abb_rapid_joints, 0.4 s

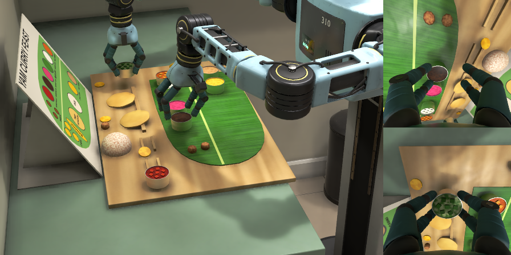R joints 90 63 -86 86 89 -94 -148, 514 -381 69, 1 0 -100, -99 17 -1, 36, tips 19 -26 131, 19 26 131, -19 26 131, -19 -26 131. L joints 88 12 -82 91 79 -87 -97, 469 -62 86, 18 -14 -97, 98 9 16, 55, tips 18 36 131, 19 -36 131, -19 -35 131, -19 35 131. Torso joints 660. Base. Camera 911 1238 843, -29 -81 -51, -93 36 -3
T_ROB_R: MoveAbsJ [90.0,63.2,-86.0,85.8,89.3,-93.6,-147.5], vmax, fine, tool0;
T_ROB_R: g_MoveTo 35.9;
T_ROB_R: Set_thumb [19.0,-26.0,130.7];
T_ROB_R: Set_index [18.6,26.1,130.9];
T_ROB_R: Set_middle [-18.6,25.7,130.6];
T_ROB_R: Set_ring [-18.6,-25.8,130.8];
T_ROB_L: MoveAbsJ [87.8,11.5,-81.9,91.2,79.5,-87.5,-96.7], vmax, fine, tool0;
T_ROB_L: g_MoveTo 55.0;
T_ROB_L: Set_thumb [18.5,35.6,131.2];
T_ROB_L: Set_index [18.6,-35.7,130.8];
T_ROB_L: Set_middle [-18.6,-35.3,131.2];
T_ROB_L: Set_ring [-18.6,35.4,131.1];
Set_torso [660.3];
Set_base [0.0,0.0,0.0];

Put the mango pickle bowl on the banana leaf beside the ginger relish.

T_ROB_R: MoveAbsJ [91.7,62.7,-86.5,105.8,92.0,-94.4,-126.9], vmax, fine, tool0;
T_ROB_R: g_MoveTo 20.5;
T_ROB_R: Set_thumb [18.9,-20.1,128.7];
T_ROB_R: Set_index [18.6,16.1,127.9];
T_ROB_R: Set_middle [-18.6,16.2,127.6];
T_ROB_R: Set_ring [-18.6,-16.3,127.8];
T_ROB_L: MoveAbsJ [89.0,20.6,-82.2,77.4,86.2,-91.3,-126.8], vmax, fine, tool0;
T_ROB_L: g_MoveTo 57.5;
T_ROB_L: Set_thumb [18.2,36.6,131.3];
T_ROB_L: Set_index [18.6,-36.4,130.8];
T_ROB_L: Set_middle [-18.6,-36.9,131.2];
T_ROB_L: Set_ring [-18.6,37.0,131.1];
Set_base [-0.1,0.0,0.0];
